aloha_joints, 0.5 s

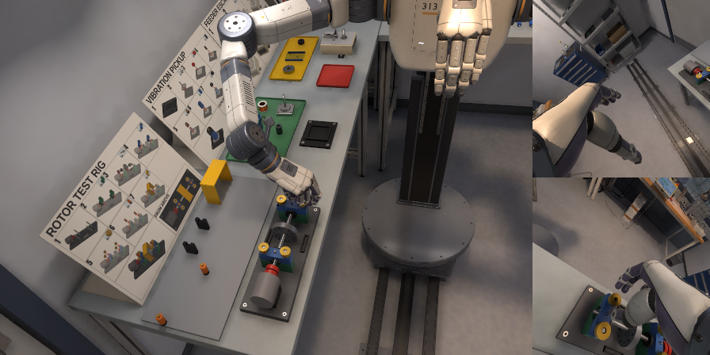R joints 91 59 -107 84 130 -63 -80, 537 -295 110, 0 0 -100, 0 100 0, 33, tips 15 22 124, 23 71 125, 7 71 125, -10 41 65, -21 40 59. L joints 108 12 -60 91 70 -115 70, 507 -7 487, 0 0 -100, -100 0 0, 96, tips 15 12 123, 21 -106 124, 4 -106 125, -13 -107 122, -28 -104 102. Torso joints 745. Base. Camera 1190 -36 948, -61 -32 -73, -30 94 -16
[1.880, 0.202, -1.042, 1.594, 1.215, -2.011, 1.222, 1.00, 0.015, 0.012, 0.123, 0.021, -0.106, 0.124, 0.004, -0.106, 0.125, -0.013, -0.107, 0.122, -0.028, -0.104, 0.102, 1.585, 1.030, -1.864, 1.458, 2.270, -1.092, -1.398, 0.35, 0.015, 0.022, 0.124, 0.023, 0.071, 0.125, 0.007, 0.071, 0.125, -0.010, 0.041, 0.065, -0.021, 0.040, 0.059, 0.745, 0.000, 0.000, 0.000]

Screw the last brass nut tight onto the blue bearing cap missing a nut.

[1.876, 0.204, -1.043, 1.598, 1.215, -2.010, 1.224, 1.00, 0.015, 0.012, 0.123, 0.021, -0.106, 0.124, 0.004, -0.106, 0.125, -0.013, -0.107, 0.122, -0.028, -0.104, 0.102, 1.549, 0.690, -1.856, 1.097, 2.175, -1.736, -2.312, 0.35, 0.015, 0.023, 0.124, 0.024, 0.072, 0.126, 0.007, 0.072, 0.125, -0.010, 0.041, 0.065, -0.021, 0.040, 0.059, 0.747, 0.000, 0.000, 0.000]
